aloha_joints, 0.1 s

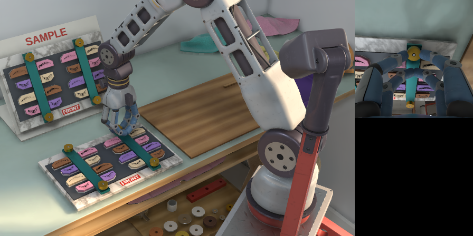R joints 8 34 109 1 41 101, 797 -65 45, -7 3 -100, -34 -94 0, 17, tips 18 -16 146, 18 17 146, -18 5 142, -18 -5 142. Torso joints 383. Base. Camera 94 1056 1051, 34 -73 -59, -89 -46 5
[0.135, 0.594, 1.904, 0.024, 0.719, 1.768, 0.14, 0.018, -0.016, 0.146, 0.018, 0.017, 0.146, -0.018, 0.005, 0.142, -0.018, -0.005, 0.142, 0.383, 0.000, 0.000, 0.000]

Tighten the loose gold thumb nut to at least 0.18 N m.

[0.136, 0.593, 1.906, 0.041, 0.702, 1.954, 0.02, 0.018, 0.010, 0.133, 0.016, -0.019, 0.126, -0.018, -0.018, 0.128, -0.018, 0.017, 0.128, 0.383, 0.000, 0.000, 0.000]
